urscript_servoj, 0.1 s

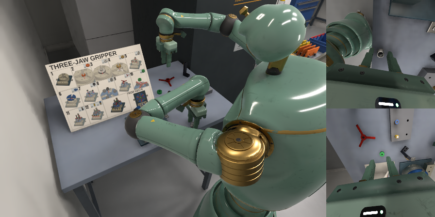R joints 113 33 -93 79 -121 119 118, 580 -198 175, 0 0 -100, -93 38 0, 33. L joints 87 5 -90 114 116 -116 23, 328 -42 19, 0 1 -100, 83 -56 -1, 38. Torso joints 261. Base. Camera 77 567 685, 42 -62 -67, -83 -56 0
servoj([1.9798, 0.5673, -1.6146, 1.3725, -2.1088, 2.0689, 2.0665]) # right
rq_move(180) # right
servoj([1.5201, 0.0835, -1.5769, 1.9850, 2.0188, -2.0271, 0.4101]) # left
rq_move(166) # left
set_torso([0.261])
set_base([0.000, 0.000, 0.0000])

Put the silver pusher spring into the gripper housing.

servoj([1.5193, 0.0845, -1.5767, 1.9869, 2.0186, -2.0278, 0.4070]) # left
